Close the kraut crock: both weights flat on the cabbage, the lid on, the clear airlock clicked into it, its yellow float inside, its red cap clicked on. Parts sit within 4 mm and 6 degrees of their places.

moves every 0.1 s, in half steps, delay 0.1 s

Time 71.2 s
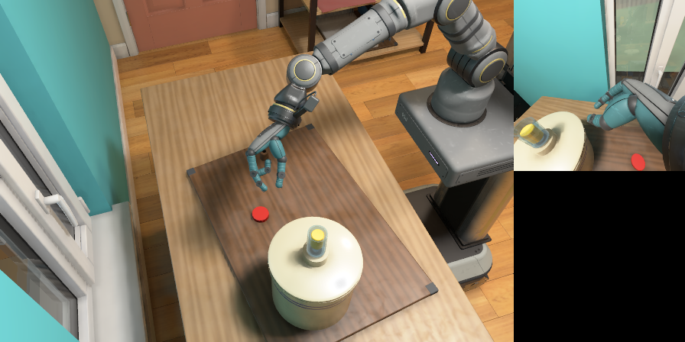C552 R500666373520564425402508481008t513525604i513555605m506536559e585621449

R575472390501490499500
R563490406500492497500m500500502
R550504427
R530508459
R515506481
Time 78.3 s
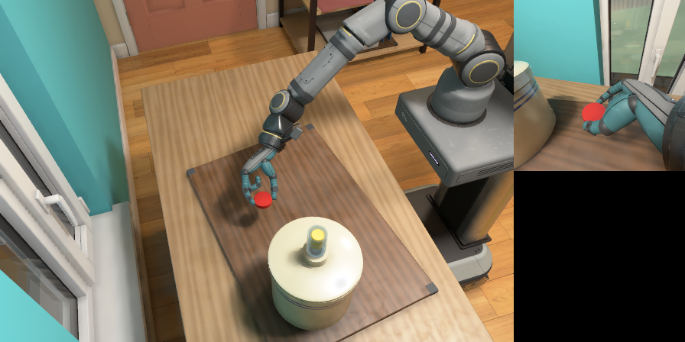C552 R494704393519566427403500474024t513513604i513561605m506537556e570633462

R528384439t500507499
R532386435
R532388432
R538394426500500497500
R541400421
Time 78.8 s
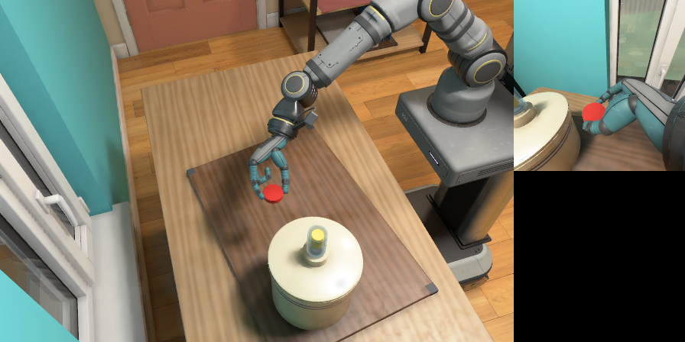C552 R500681380519566427403500474024t513513604i513562605m506537556e580623456

R549412414
R553424407500500500500
R558448403
R559470402
R553492416
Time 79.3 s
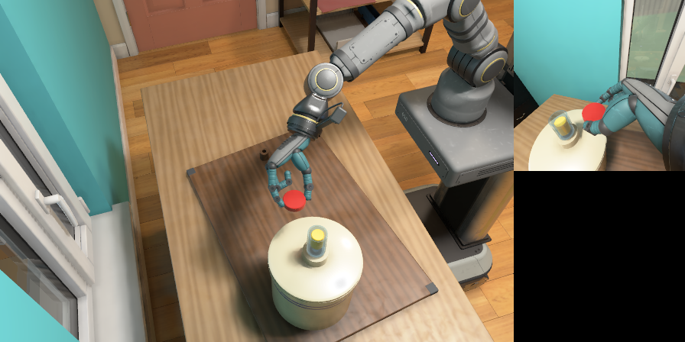C552 R510664362520566427403501474023t513513604i513562605m506537556e589619448

R544508435
R526510463
R513508482
Ri500494499
hold
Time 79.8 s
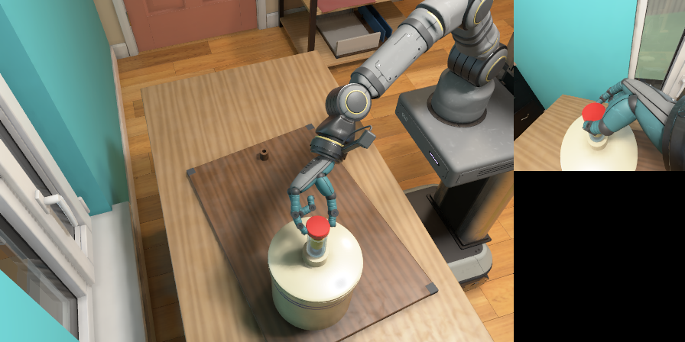C552 R518664350520566427403500474023t513513604i513562605m506537556e591619443

hold
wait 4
R498498504
hold
hold
hold
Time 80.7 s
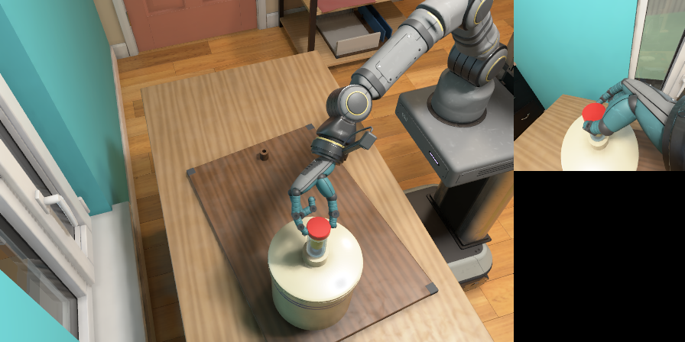C552 R518664350520566427403500474023t513513604i512562605m506537556e591619443

R499504501499500501500
R497510500497500503500
R497514500
R499516501
R499514501497500500500
R500512503t501505500i501495500
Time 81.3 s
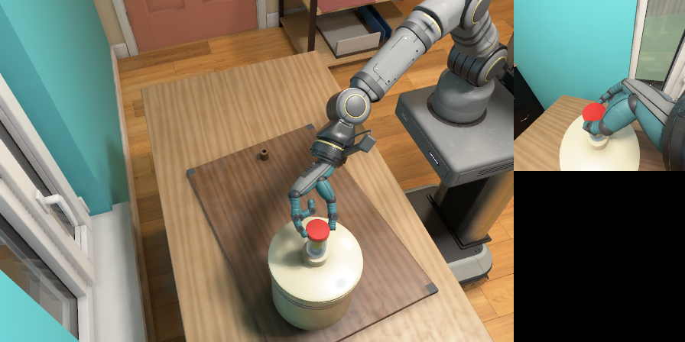C552 R518666349519565426403499474023t513513604i512562605m506537556e590619443

R499510501t500502500i500498500
R499506501500500500500t500499500i500501500
R499504501t500499500
Rt500498500i500502500
Rt500498500i500503500
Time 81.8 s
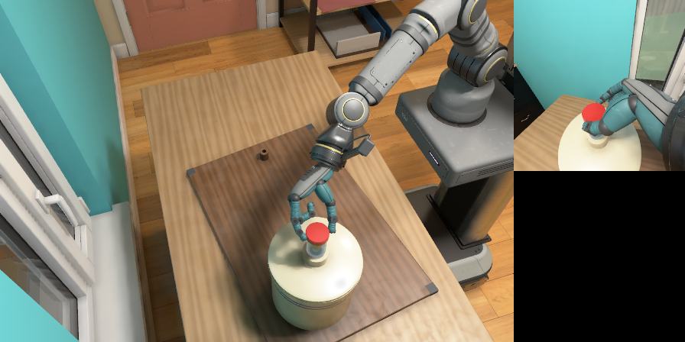C552 R517668349519564426403499474026t513512604i512563605m506537556e589620444

Rt500494500i500507500m500500501
Rt500494500i500508500m500499504
Rt500496500m500500505
Rm500500505
hold
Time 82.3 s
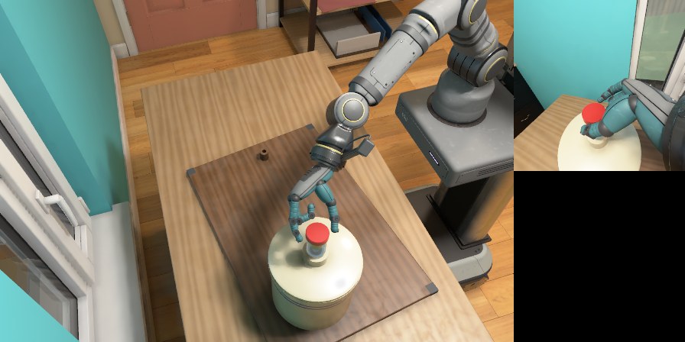C552 R517668349519565426403499474035t513506604i512571606m506537559e589620444

hold
R500488503
R501480504500500497500t500504500i501498500m500500501
R503474503t500509500i501492500
R503478503t500513500i501489500
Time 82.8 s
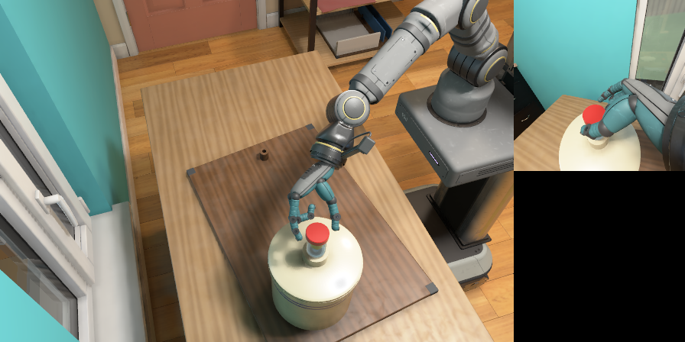C552 R518666350519564426403499474034t513507604i513571605m506537562e590620444

Rt500512500i500489500
R500496503t500510500i500489500
Rt500505500i500494500
R500502503i500495500
R500506503t500499500
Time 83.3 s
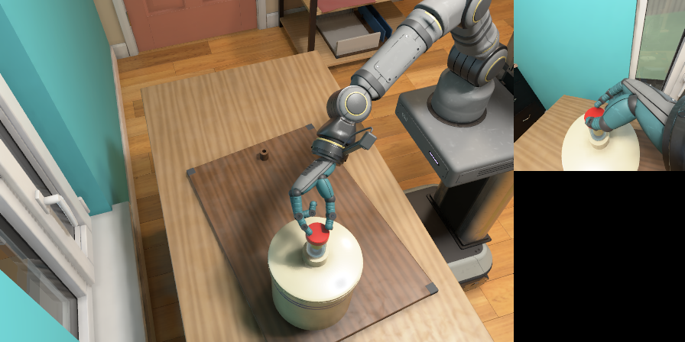C552 R518664350520564426403500474012t513521605i513556606m506537562e591619444

R499510501t500504499i500494499m500500499
R499516501t500502500i499500500m499500500
R499522501i500501500
R500528503t499502500
R499530501t498503500i499502500
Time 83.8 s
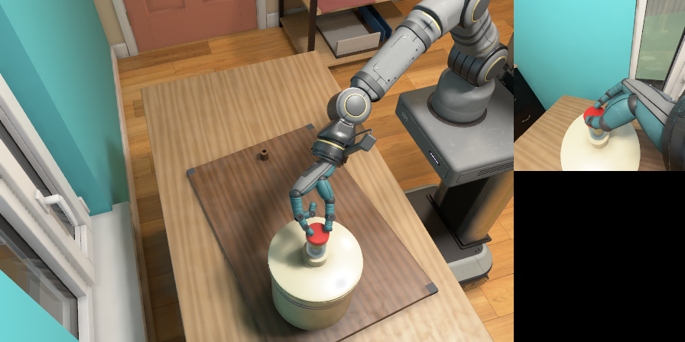C552 R518666350519564426403499474010t514522605i513553605m505537562e590619444

R500528500
R499528499i498502500
Rt496503499
R499524499t496504499
R499512499i497502501
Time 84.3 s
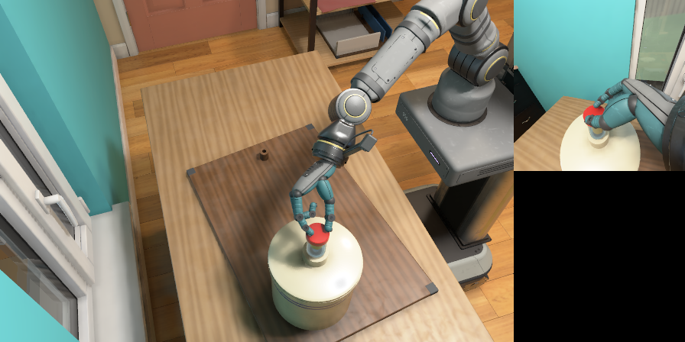C552 R518666350519563425403498474010t515522605i515554605m505537562e589619445

R499500499t496505499i497504501
R499492499t497499500i497507501
R497490500t498490500i498513500
R497490500t500484500i499517500
Rt501485500i500514500
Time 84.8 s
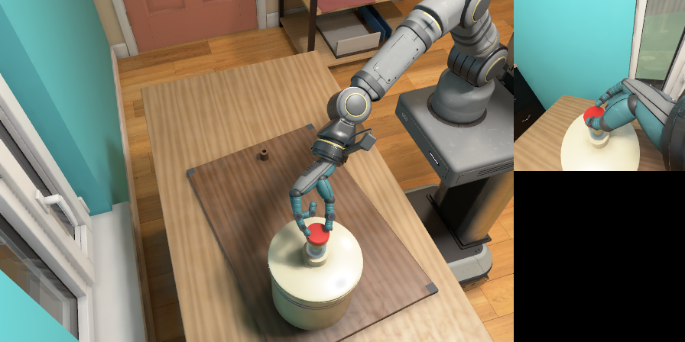C552 R518665350520564426403500474018t512519605i512562606m505537562e591619444

hold
R499500501i500503500
R497512503
R497522503t500503500i500499500
R497524503t500509500i500493500
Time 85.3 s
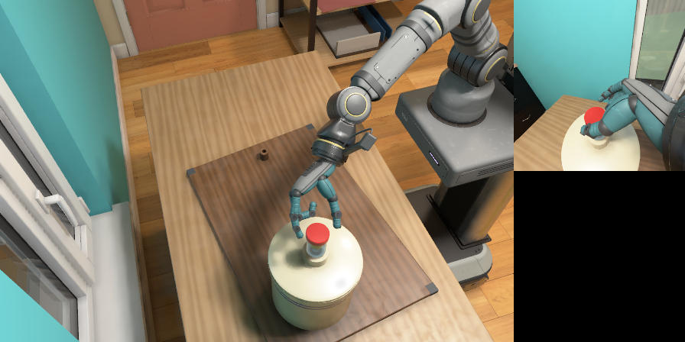C552 R518665350520564426403500474036t513506605i512573606m505537562e591619444

R499518501t500510500i500489500
Rt500509500i500489500
Rt500509500i500489500
Rt500501499i500498499
Rt500505498i501494498m501500498
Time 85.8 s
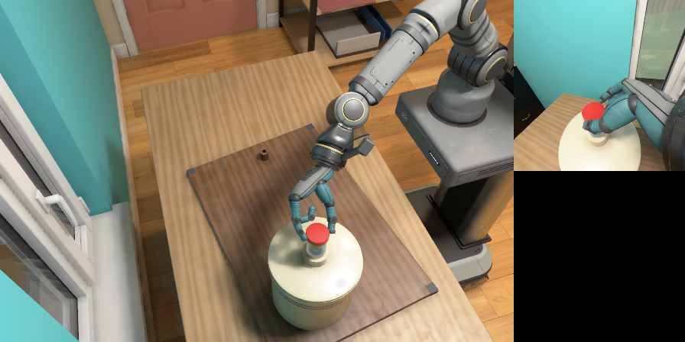C552 R518668350520564426403500474023t513515605i512563606m505537562e589620444

Rt500509498i501491498m501500497
hold
R500496503t500512498i501489498m500500497
R500494503m500500497
Rt501512498
Rm500500497
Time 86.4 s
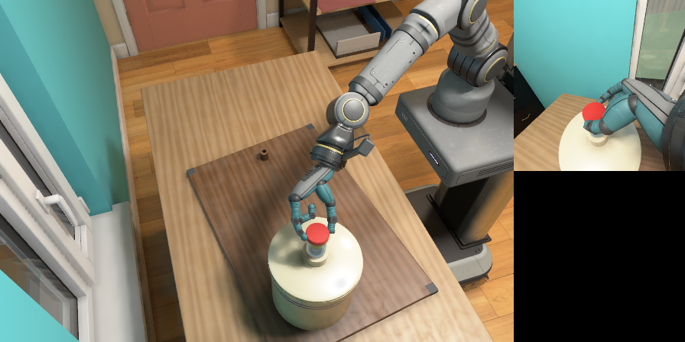C552 R518668350520564426403500474022t512515604i512563605m505537558e589620444

hold
hold
Rm500500498
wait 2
R500498503t501506499i501494499
R500500503t500501500i500499500m500500501
Rt500499500i500501500
Rt500498500i500502500
R499500501t500498500i500502500
Rt500497500i500502500
R497488506t500492500i500508500m500500503
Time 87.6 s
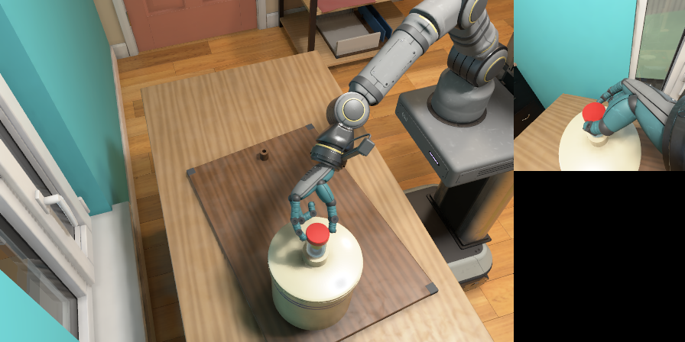C552 R518668350520564426403500474026t512513604i512565605m506537555e589620444

R495476513m500500505
R486466526m500500505e513490505
R476466542m500500505
R459460562t501499500
R449456580i501501500
